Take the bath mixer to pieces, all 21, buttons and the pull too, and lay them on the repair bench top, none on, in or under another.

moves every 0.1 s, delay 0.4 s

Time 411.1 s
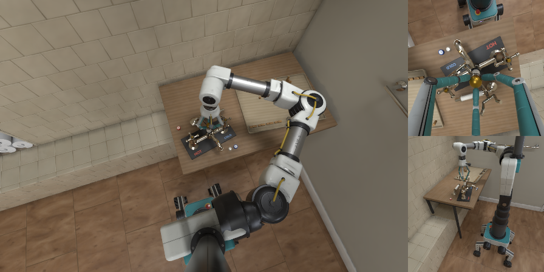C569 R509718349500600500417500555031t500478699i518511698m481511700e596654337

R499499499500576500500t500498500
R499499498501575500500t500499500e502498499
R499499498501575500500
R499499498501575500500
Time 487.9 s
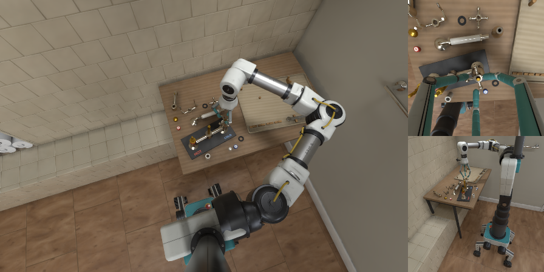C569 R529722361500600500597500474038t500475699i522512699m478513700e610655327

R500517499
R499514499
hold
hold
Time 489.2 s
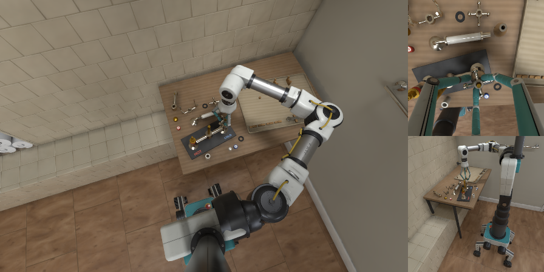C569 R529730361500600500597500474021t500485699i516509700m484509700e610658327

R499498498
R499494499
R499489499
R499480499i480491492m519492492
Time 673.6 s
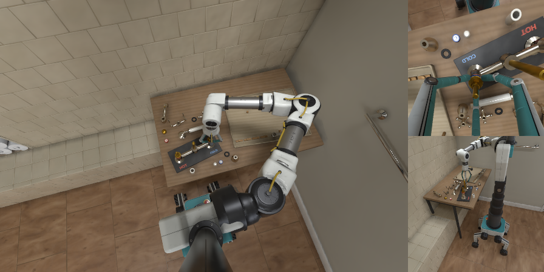C569 R511752342500600500409500542030t500479699i517511699m480511699e598663340

Rt500499500i503501500
Rt500498500i503501500m499500500
Rt500498501m499500500
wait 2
R499498498500523500500e502499499
R499499498500547500500
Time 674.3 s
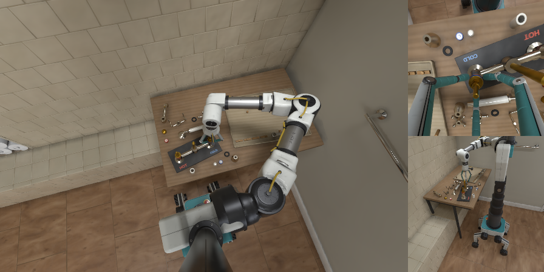C569 R511753342500600500408500540039t500474699i522513699m478513700e598663340

R499499499500565500500
R499499499500571500500
R500499499500572500500e504504497
R499498499500573500500
R499499499500573500500
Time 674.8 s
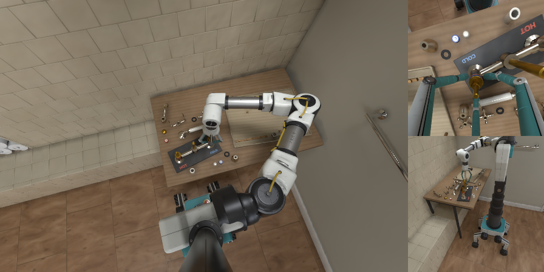C569 R511752342500600500424500565039t500474700i522513699m477513700e598663340

R499499499501573500500
R499499499501573500500
R500499498501573500500e505506496
R499499499500573500500
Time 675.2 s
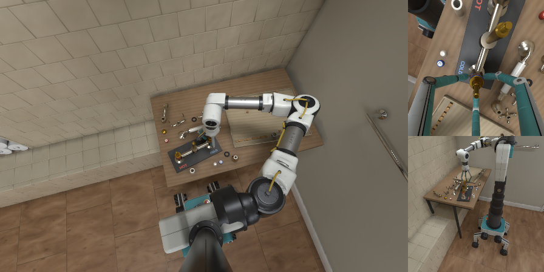C569 R511752342500600500497500600039t500474700i522513699m477513700e598665340

R499499499500572500500
R499499499500572500500e504504497
R500499499501573500500
R500499499501573500500
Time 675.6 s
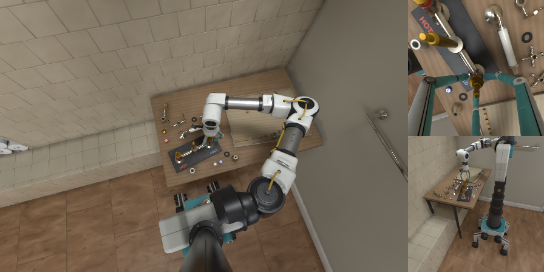C569 R511752342500600500572500569039t500474700i522513699m477513700e598668339

R499499498501573500500
R499499498500573500500
R499499499500573500500e503505497
R499499499500573500500
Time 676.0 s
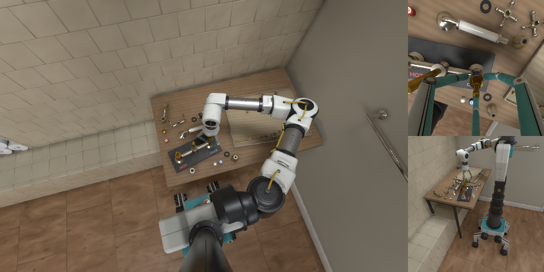C569 R511752342500600500600500493039t500474700i522513699m477513700e598670338

R499499499501573500500
R499499499500572500500
R499499498500569500500t500503500i498498500m503499500e503505497
R500498499500549500500t500505500i496497500m505497500
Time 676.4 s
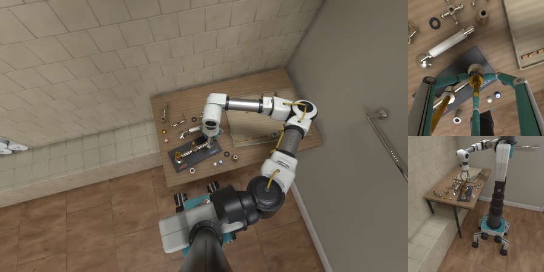C569 R511753342500600500561500421039t500474700i522513699m477513700e599672338

R500498499500527500500t500505500
Rt500502500i499500500m501499500
R499499498t500506498i494497498m506497498
Rt500511496i488493495m512493495
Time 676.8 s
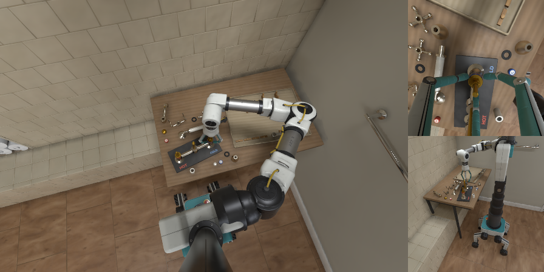C569 R510753342500600500485500401036t500476700i521512699m479512700e599674337

Rt500514495i484491494m516490494
hold
Rm514491495
hold
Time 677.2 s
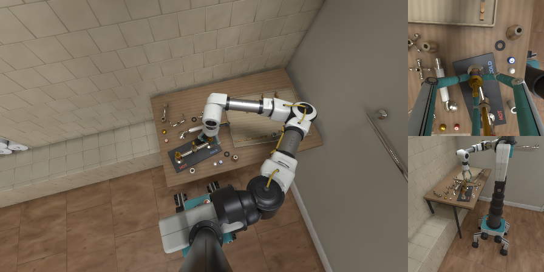C569 R511752342500600500471500404029t500478699i518511698m483510699e599674337

Ri486491495
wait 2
R500499498500477499500
R500499498500454499500
R500498498500435500500
R500498499500429500500
R500498499500427500500e503491500
R499499499500427500500i487489495m515493495
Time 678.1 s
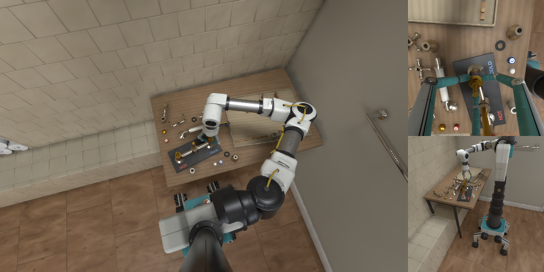C569 R511753342500600500482500402028t500478699i517511698m483509699e598674337

R499498499500427500500
R499498498500427500500
R499498498500427500500
R499498498500427500500e503493500
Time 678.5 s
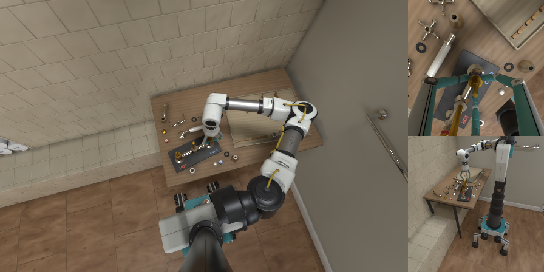C569 R511753342500600500558500419028t500478699i517511698m483509699e598671338

R499498499500427500500
R499498498500427500500t500508498i491491497m508495497
R499498498500427500500e502492500
R499499498500427500500i490491496m510494497
